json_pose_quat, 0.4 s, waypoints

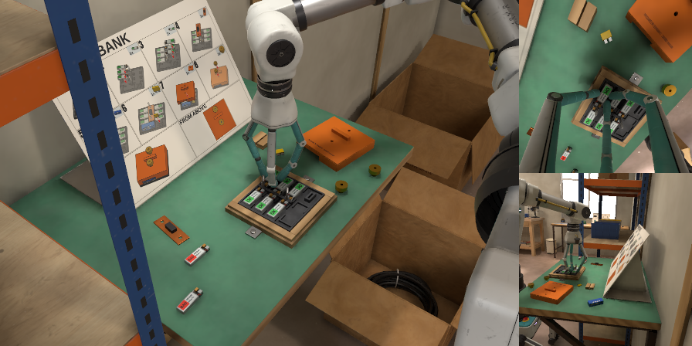R 489 -242 882, 0 0 -100, -100 9 0, 17, tips 0 -19 199, 9 9 197, -9 9 197. Camera 94 429 1582, 40 -63 -66, -85 -53 -1
{"arm": {"position": [0.489, -0.242, 0.882], "rotation": [0.001, -0.676, 0.737, 0.000], "gripper": 0.017, "thumb": [0.000, -0.019, 0.199], "index": [0.009, 0.009, 0.197], "middle": [-0.009, 0.009, 0.197]}}

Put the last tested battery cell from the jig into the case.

{"arm": {"position": [0.489, -0.243, 0.881], "gripper": 0.018, "thumb": [0.000, -0.020, 0.199], "index": [0.011, 0.010, 0.197], "middle": [-0.011, 0.010, 0.197]}}
